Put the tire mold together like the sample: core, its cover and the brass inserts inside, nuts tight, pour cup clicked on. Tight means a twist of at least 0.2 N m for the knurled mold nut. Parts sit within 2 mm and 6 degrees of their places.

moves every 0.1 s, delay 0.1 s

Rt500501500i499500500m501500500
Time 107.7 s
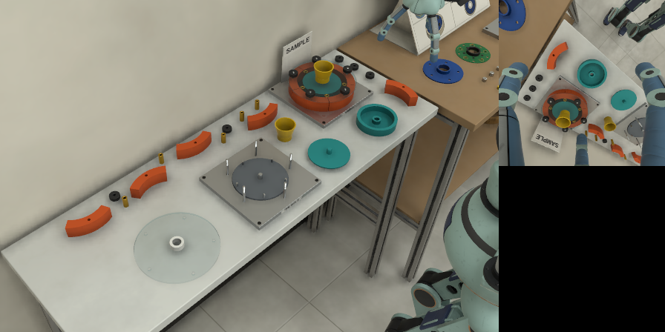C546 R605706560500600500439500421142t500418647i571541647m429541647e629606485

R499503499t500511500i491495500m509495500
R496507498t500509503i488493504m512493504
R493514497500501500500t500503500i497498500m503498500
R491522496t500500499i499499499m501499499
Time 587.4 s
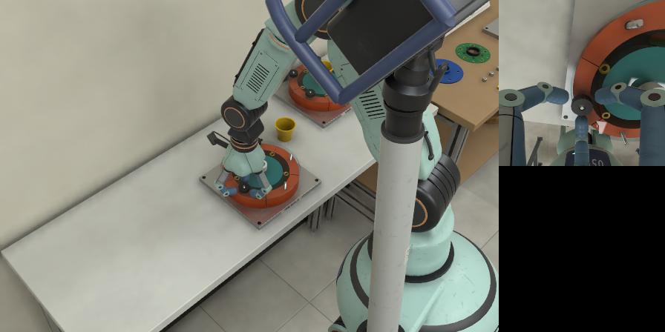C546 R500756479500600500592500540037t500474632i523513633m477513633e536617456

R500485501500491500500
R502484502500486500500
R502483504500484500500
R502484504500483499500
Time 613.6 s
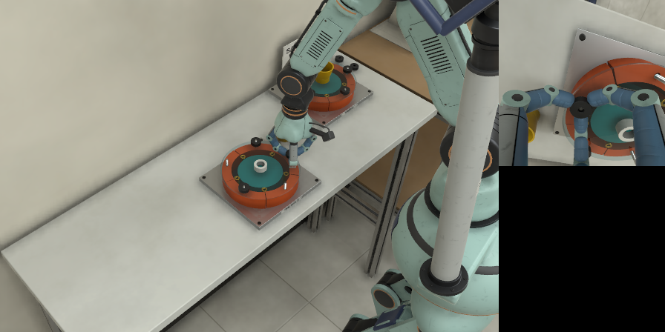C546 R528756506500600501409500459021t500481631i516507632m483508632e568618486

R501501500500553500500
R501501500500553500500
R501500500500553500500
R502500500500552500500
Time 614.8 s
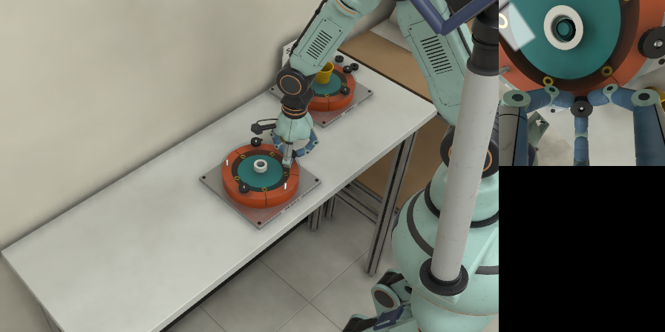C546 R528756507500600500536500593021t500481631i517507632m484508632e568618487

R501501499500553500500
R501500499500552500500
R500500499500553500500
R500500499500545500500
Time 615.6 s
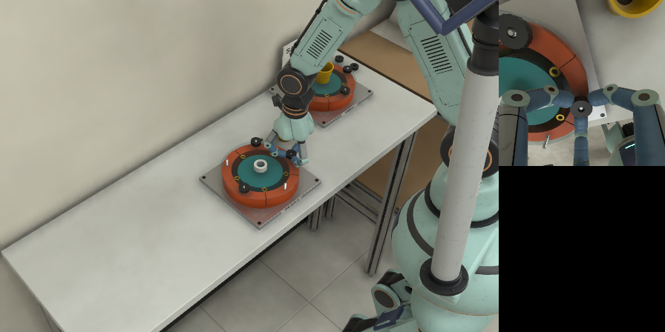C546 R528756506500600500600500492021t500481631i517507632m484508632e568618487

Rm503495497
Rt500501499i497499499m501498499
Rt500499500i501500500m500501500
Rt500497500i502501500m498502500
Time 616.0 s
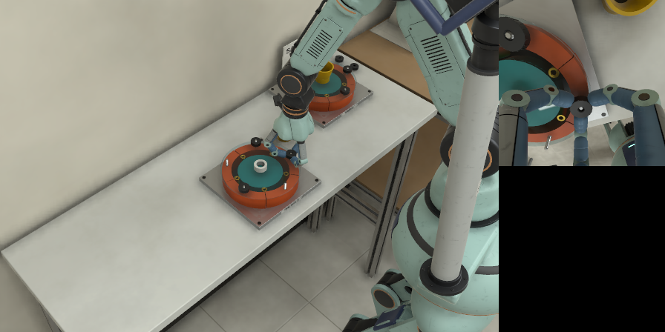C546 R529756506500600500599500489022t500480631i517507632m484508632e568618487

Rt500496500i504502500m496502500
Rt500496500i504503500m496502500
Rt500498500
Ri502503500m498502500
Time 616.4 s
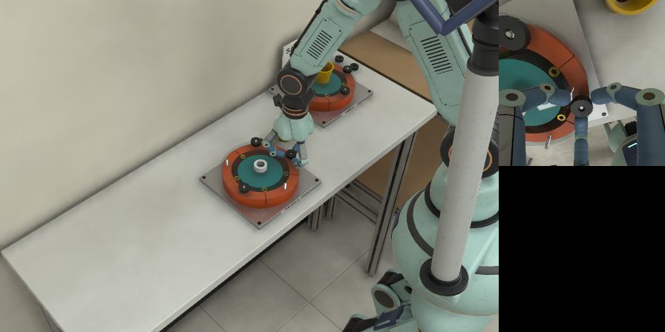C546 R528756506500600500599500489029t500476631i520509632m481510632e568618487

Rt500499501
R500501500500492500500m499502501
R500501500500481500500i500501500
R500500500500468500500i500501500
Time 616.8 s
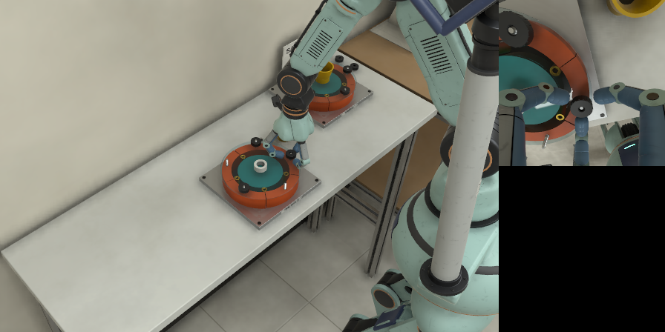C546 R528756506500600500600500497034t500475632i522512632m479512632e568618487

R500500500500456500500
R500500500500450500500
R500500500500449500500
R500500500500448500500
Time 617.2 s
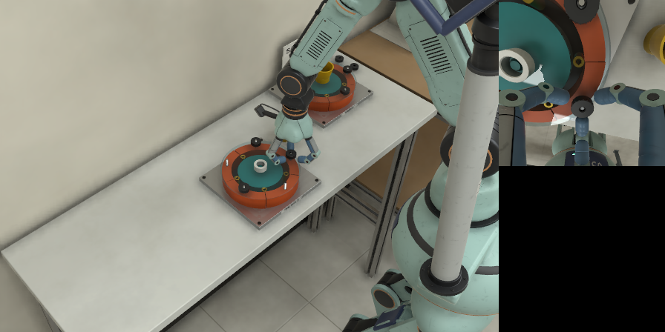C546 R528756506500600500581500559034t500475632i522512633m479513633e567619487

R500500500500447500500
R500500500500448500500
R500499500500448500500
R500499500500447500500
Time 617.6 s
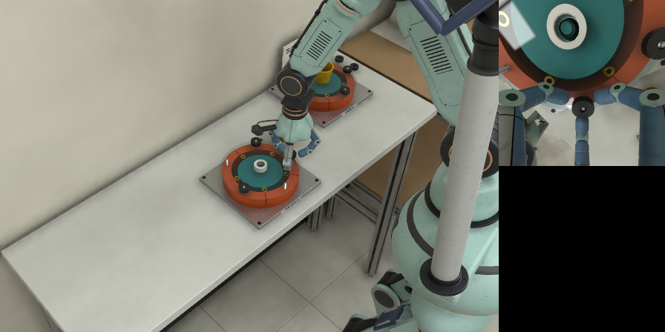C546 R528756506500600500515500599034t500475632i522513633m479513633e567618487

R500500500500447500500
R500500500500448500500
R500500500500448500500
R500500500500448500500
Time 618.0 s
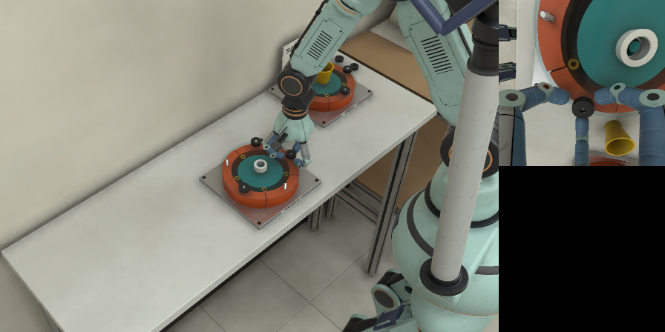C546 R528756506500600501449500586034t500475632i522513633m479513633e568618486

R500500500500448500500
R500500500500448500500
R500500501500448500500
R500500501500448499500
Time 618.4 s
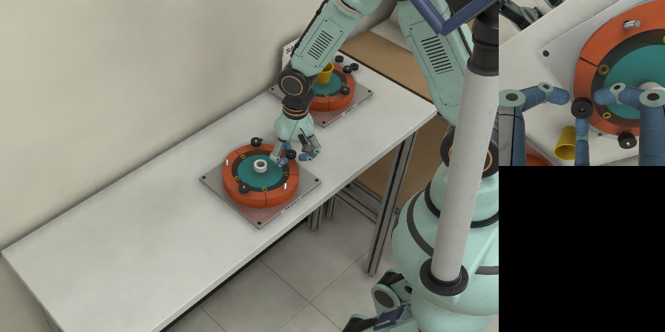C546 R528756506499600500401499515034t500475632i522513633m479513633e568618486

R500500500500447499500
R499500500500447500500
R499499500500447500500
R500499500500448500500
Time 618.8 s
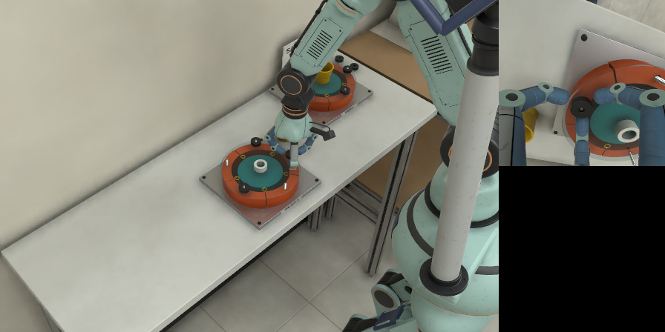C546 R528756506500600500420500441034t500475632i522513633m479513633e568618487

R500499500500448500500
R500500500500448500500
R500500500500448500500
R500501500500448500500
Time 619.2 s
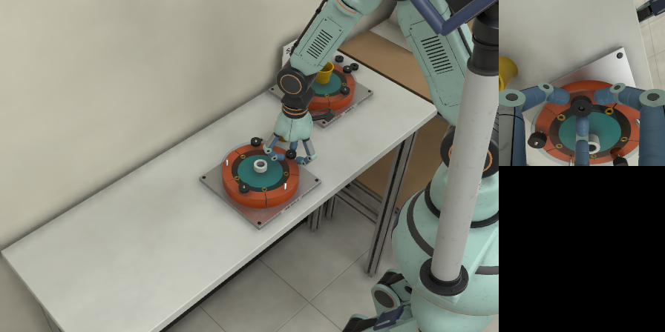C546 R528756506500600500475500403034t500475632i522513633m479513633e568618487

R500500500500448500500
R500500500500455500500
R500500500500466500500
R500500500500480500500
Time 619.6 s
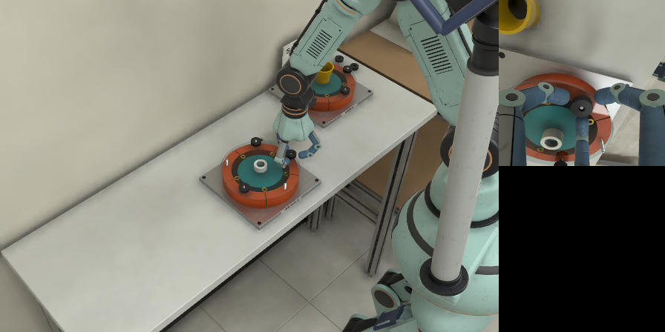C546 R528756506500600500553500415034t500475632i522513633m479513633e568618487

hold
hold
Rt500503500i498499500m502498500
Rt500512500i490494500m510494500
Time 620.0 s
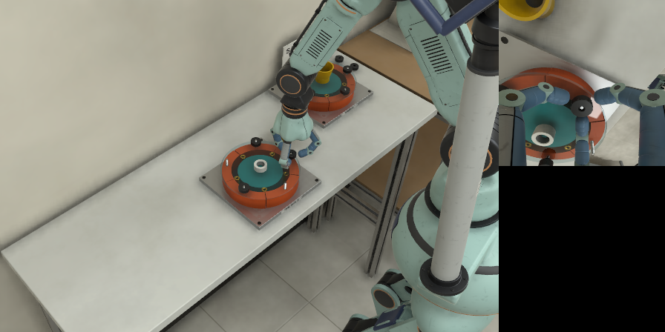C546 R528756506500600500563500422034t500475632i522513633m479513633e568618487

Ri490494500m510494500
Rt500507501i493496500m504498500
Rt500498498i499500497m501499497
Rt500500496i496498494m504497494
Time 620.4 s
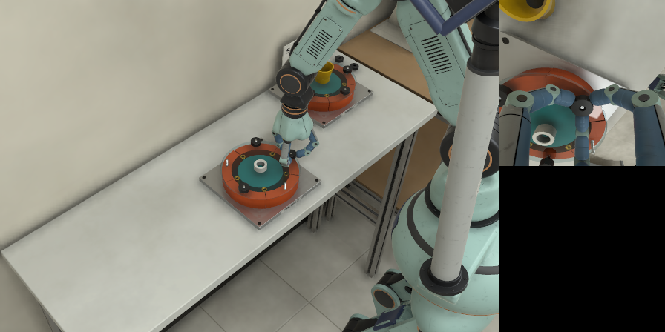C546 R528756506500600500562500422022t500482634i517510635m484510634e568618487

Rt500502496i495497494m506496494
Rm505497496
Rt500505498i494496497m507496497
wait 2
R500499500500508500500
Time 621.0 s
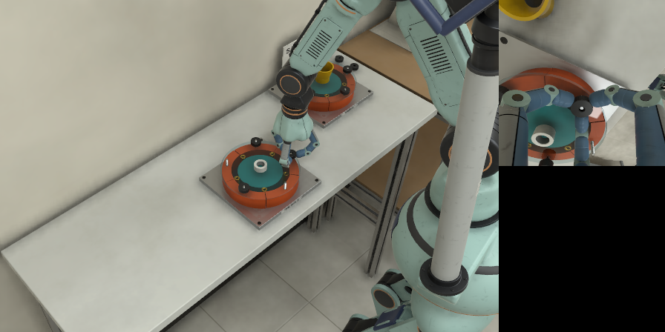C546 R528756506500600500562500422021t500481632i517509632m484509632e568618487

R501499500500519500500
R501500500500532500500m506496496
R501500500500544500500
R501499500500550500500
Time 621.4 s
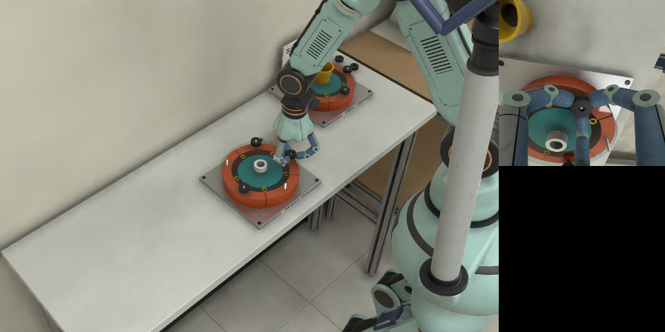C546 R528756506500600500531500405021t500481632i517508632m485509632e568618487

R501499500500552500500
R501500500500553500500
R501500500500553500500
R501499500500552500500
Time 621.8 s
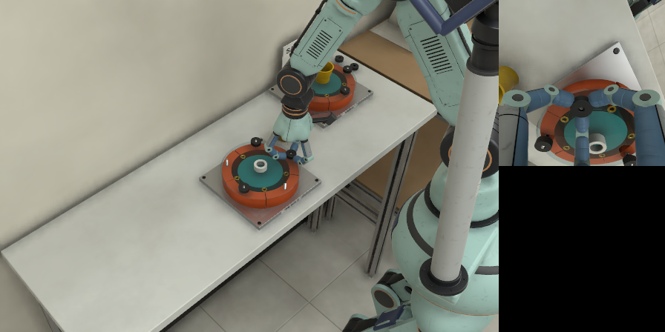C546 R528756506500600500455500411021t500481632i517508632m484509632e568618487

R501500500500552500500
R501500499500553500500
R501499499500552500500m506494496
R501500499500552500500
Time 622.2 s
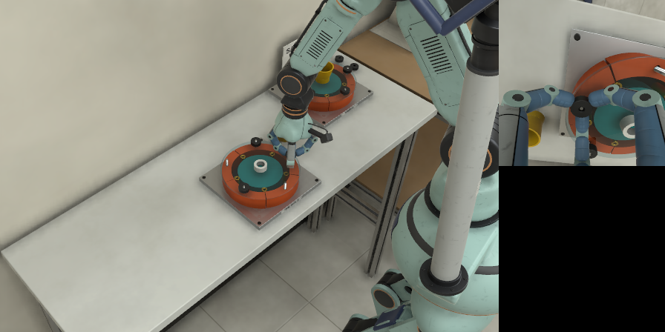C546 R528756506500600500405500469021t500481632i517508632m484510632e568618487

R501500499500552500500
R501500499500552500500
R500500499500553500500
R500499499500553500500
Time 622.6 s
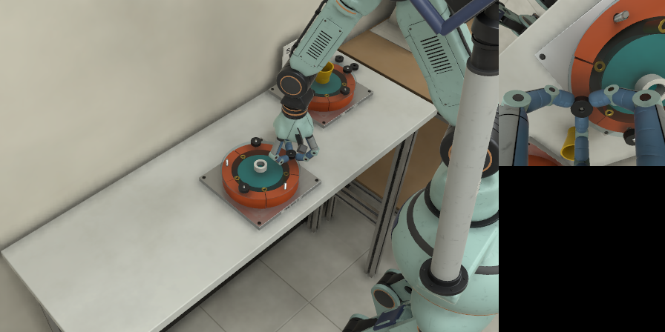C546 R528756506500600500411500545021t500481632i517509632m484509633e568618487

R500499499500552501500
R500500499500553501500
R500500499500553500500
R500500499500552500500
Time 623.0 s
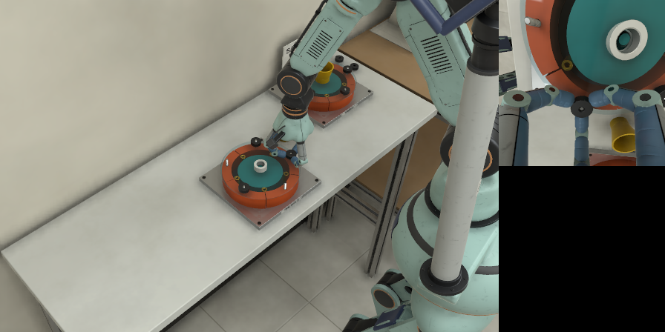C546 R528756507500600500469500595021t500481632i517509632m484509633e568618487

R500499499500552500500
R500499499500553500500
R500500499500552500500
R500500499500552500500
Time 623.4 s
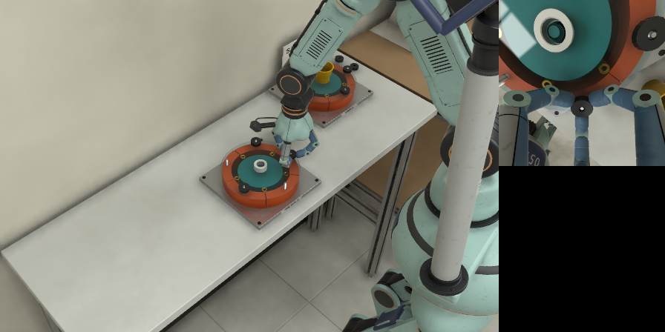C546 R528756506500600500537500593021t500481632i517509632m484509633e568618487

R500500499500552500500
R500500499500553500500
R500500499501552500500i493498497
R500500499501544500500
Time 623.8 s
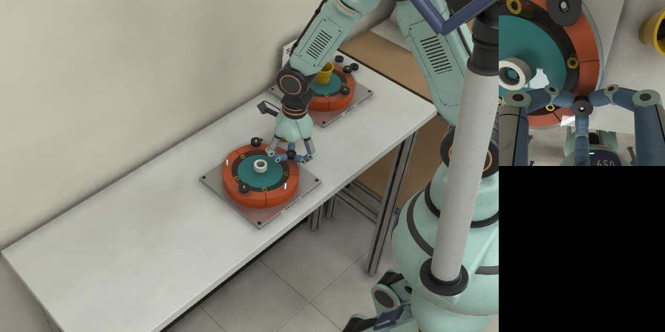C546 R528756506500600500595500531021t500481632i517508632m485509632e568619487

R500500500500534500500
R500500500500520500500m505494496
R500500500500508500500
hold
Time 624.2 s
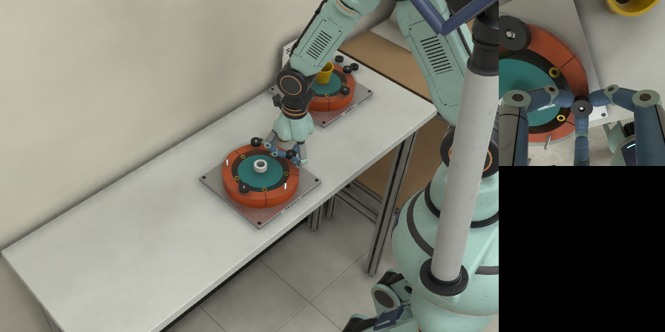C546 R528756506500600500599500489021t500481632i517509632m485508632e568618487

hold
Rt500503499i496498498m504496497
Rt500501500i499500500m501499500
Rt500498500i501501500m499501500
Rt500496500i503502500m497502500
Rt500494500i505503500m494503500
R500500500t500495500i505503500m494503500
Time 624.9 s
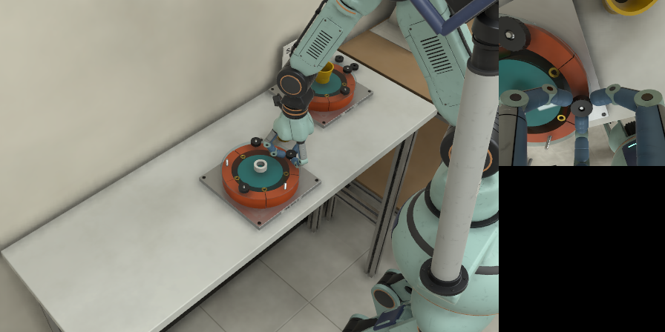C546 R528756506500600500599500489026t500478632i519510633m482510633e568618487

Rt500498500i503502500m496502500
hold
R500500500500497500500
R500500500500487500500
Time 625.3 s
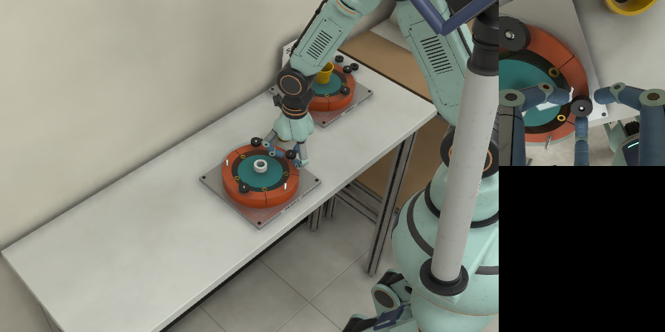C546 R528756506500600500599500489035t500474632i522512633m478512633e568618487

R500500500500475500500
R500500500500462500500
R500500500500452500500
R500499500500448500500
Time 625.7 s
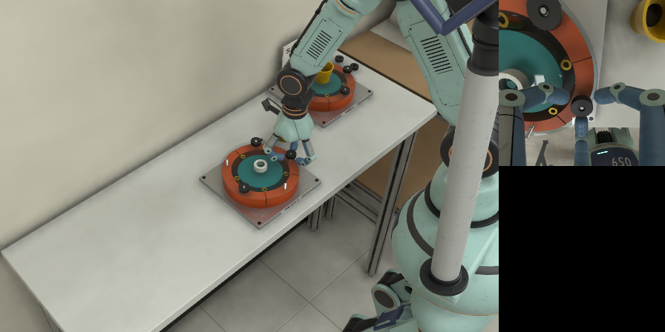C546 R528756506500600500594500534035t500475632i522512633m478512633e568618487

R500499500500448500500
R500500500500448500500
R500500500500448500500
R500500500500448500500
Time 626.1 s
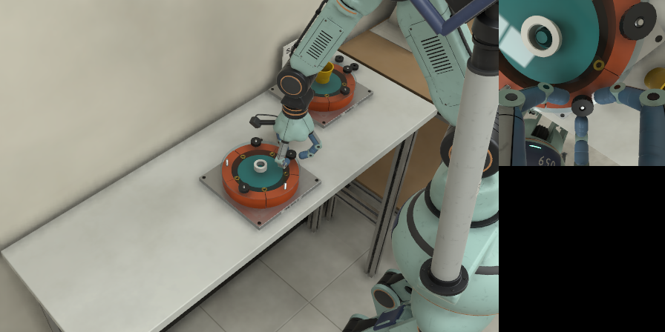C546 R528756506500600500543499590035t500475632i522512633m478512633e568618486

R500500500500448500500
R500501500500448500500
R499501500500448500500
R499500500500448500500
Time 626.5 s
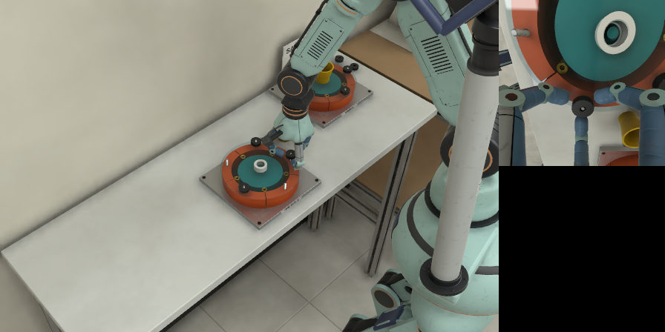C546 R528756506500600501476499597035t500475632i522512633m478512633e568618486

R500500500500448500500
R501500500500448500500
R501500500500448499500
R500500500500448499500
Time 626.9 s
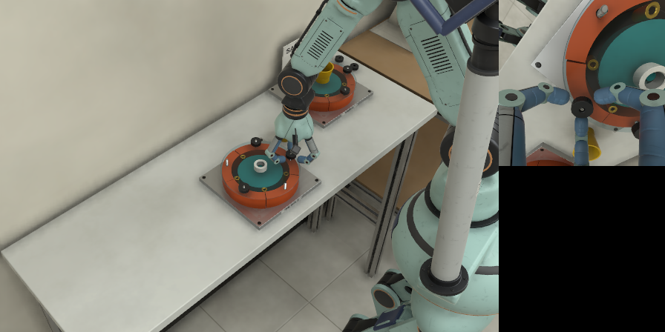C546 R528756506499600500409499542035t500475632i522512633m478512633e568618487

R500500500500448500500
R500500500500448500500
R500500500500448500500
R500500500500448500500
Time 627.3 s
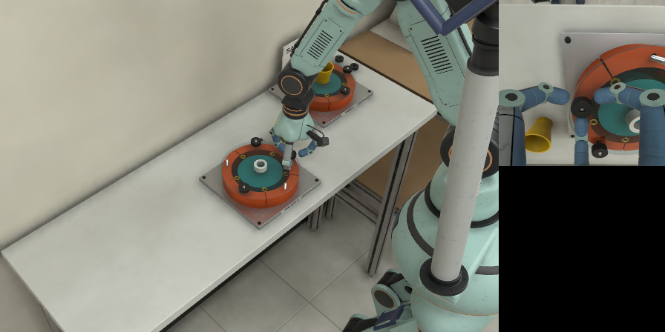C546 R528756506500600500406500466035t500475632i522512633m478512633e568618487

R500500500500448500500
R500500500500447500500
R500500500500448500500
R499500501500448500500
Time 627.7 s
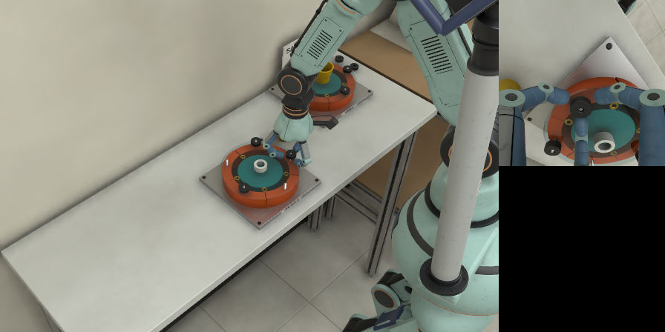C546 R528756506500600500458500409035t500475632i522512633m478512633e568618487

R499500501500449500500
R500500500500448500500
R501500500500451500500
R501500500500461500500
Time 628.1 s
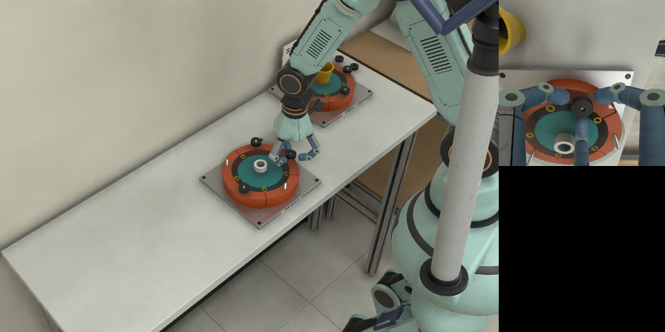C546 R528756506500600499534499406035t500475632i522512633m478512633e568619487

R500500500500474500500
R500500499500486500500
hold
hold
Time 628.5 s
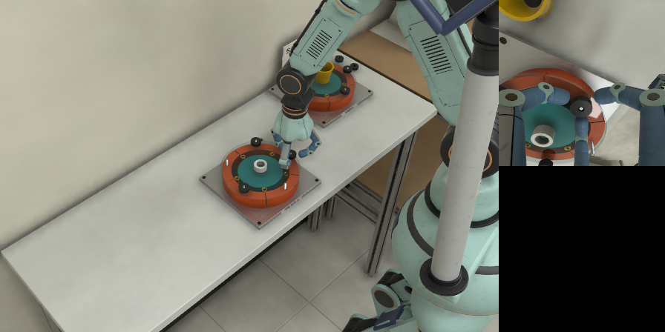C546 R528756506500600499562499422035t500475632i522512633m478512633e568619487

Rt500504500i498499500m503499500
Rt500513500i489495500m511494500
hold
Rt500502500i497499499m503499499
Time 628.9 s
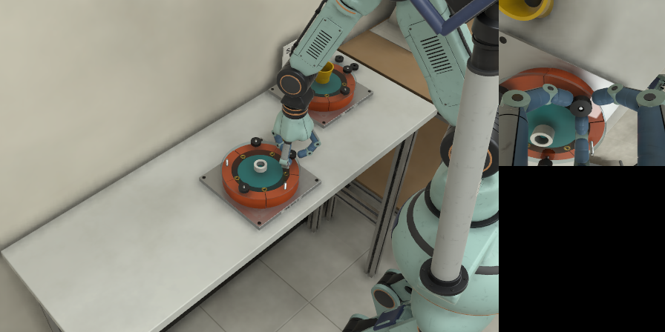C546 R528756506500600500563499422023t500481633i517510633m483510633e568618487

R501500500t500498497i500500497m500500497
Rt500500496i497498495m503498495
Rt500503497i496497496m505497495
Ri497498498m504497497
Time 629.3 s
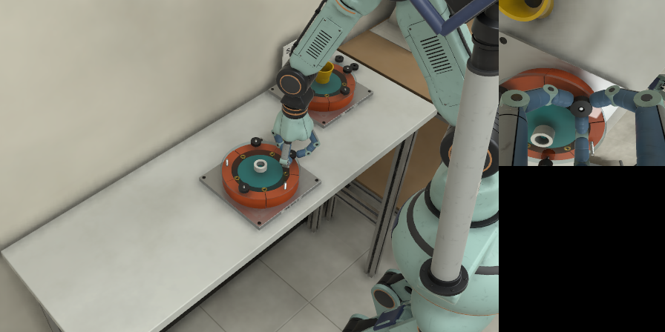C546 R528756506500600499563499422022t500480631i516509631m484509631e568619487

Rt500505498i496497498m506496497
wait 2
R500499500500508500500i495497498
R500499500500519500500
R500499500500532500500
R500499500501544500500
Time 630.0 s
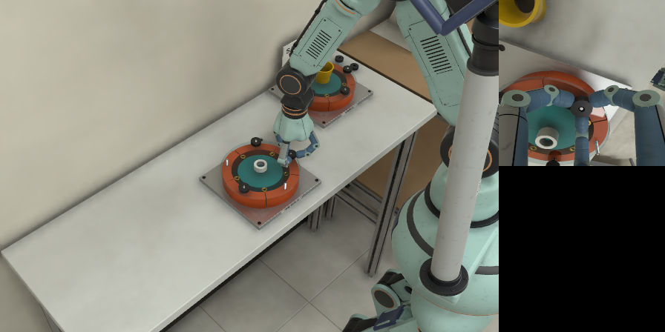C546 R528756506500600499552499414021t500481632i516509632m484509632e568619487

R500499500501550500500
R500499501500553500500
R500499501500552500500
R500500500500552500500
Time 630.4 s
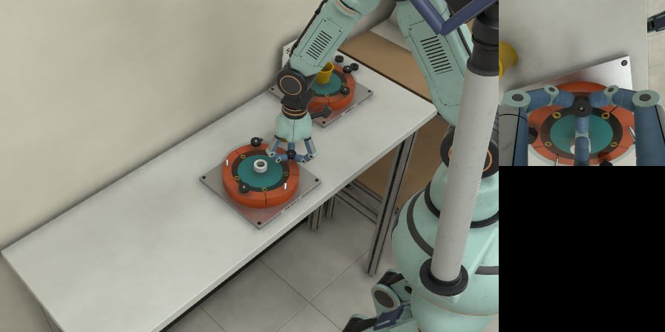C546 R528756506500600500493500400021t500481632i516509632m484509632e568618487

R500500500500553501500
R500500500500553500500
R500500499500552500500
R500500499500552500500m505495496
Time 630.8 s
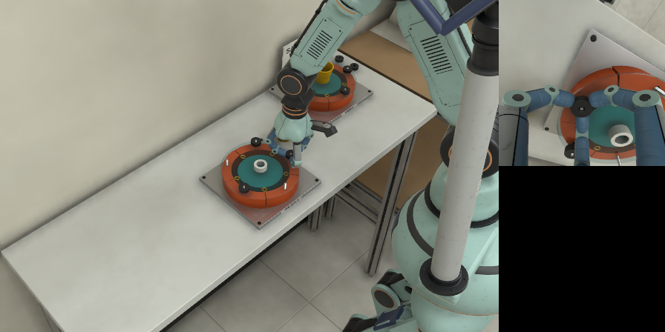C546 R528756506500600500418500443021t500481632i516509632m484509632e568618487

R501500499500553500500
R501500499500552500500
R500500499500553500500
R500500500500553500500
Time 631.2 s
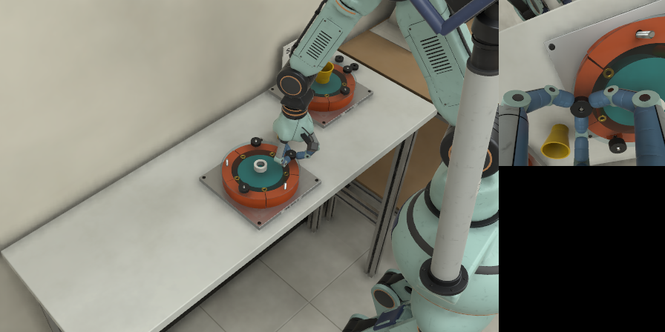C546 R528756506500600500401500517021t500481632i515509632m484509632e567618487

R501500500500552500500
R501500499500552500500
R501500499500553500500
R501500499500552500500
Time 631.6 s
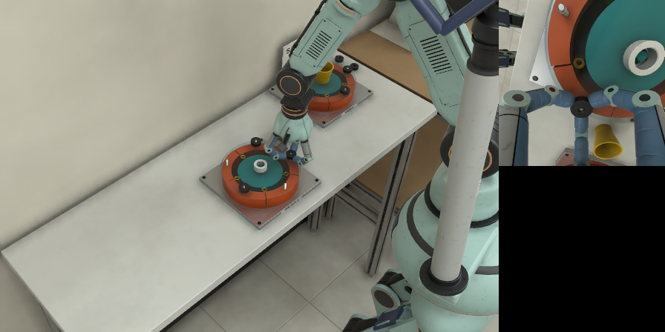C546 R528756506500600500443500582021t500481632i515509632m484509632e567619487

R501500499500553500500
R501500499500553500500
R501499499500552500500
R501499499500552500500
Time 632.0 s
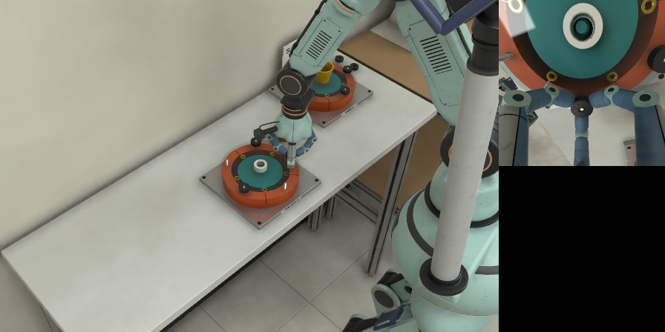C546 R528756506500600500508500600021t500481632i516509632m484509632e567619487

R500500500501553500500
R500500500501552500500
R500500500500552500500
R500500500500552500500
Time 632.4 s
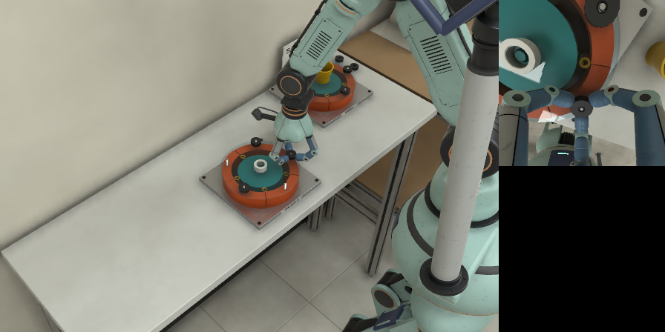C546 R528756507500600500582500557021t500481632i516509632m484509632e567619487

R500500500500545500500
R500500499500534500500
R500500500500520500500
hold
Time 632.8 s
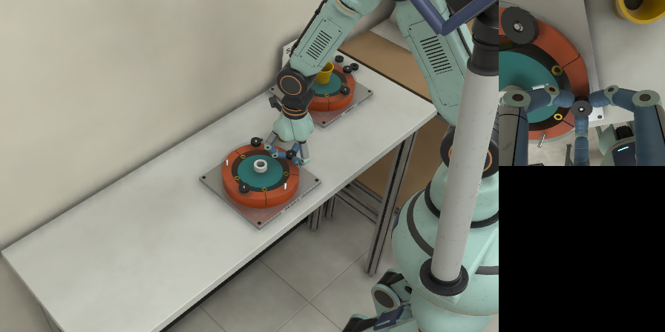C546 R528756506500600500600500495021t500481632i516509632m484509632e567619487

hold
Rt500504498i496497497m504495497
Rt500502499i498499499m502498499
Rt500499500i501500500m500501500
Rt500497500i502501500m498502500
Rt500495500i504502500m496502500
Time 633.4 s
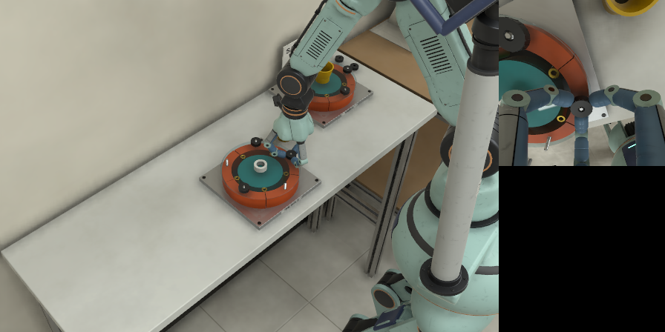C546 R528756506500600500599500489023t500480632i517509632m483509632e567619487

Rt500495500i505503500m495503500
hold
hold
Rt500500501i501501501
